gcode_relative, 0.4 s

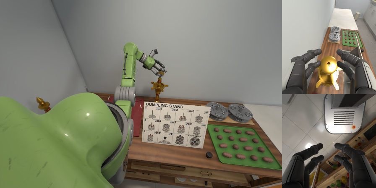R 192 -176 742, 0 0 -100, 0 100 0, 29, tips 18 -23 147, 18 23 146, -18 23 146, -18 -23 147. L 635 491 1196, 64 -50 -58, -61 -79 0, 38, tips 19 27 146, 18 -27 147, -18 -29 147, -18 30 147. Base. Head 50 42. Camera 86 66 1592, 48 57 -67, 77 -64 0

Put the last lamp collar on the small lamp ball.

T2 G91 G1 X-0.1 Y-0.4 Z-16.5 A0.0 B0.0 C0.0 S37.7
T2 M100 (middle) 0.0 1.0 -0.5
T2 M100 (ring) 0.0 -1.0 -0.5
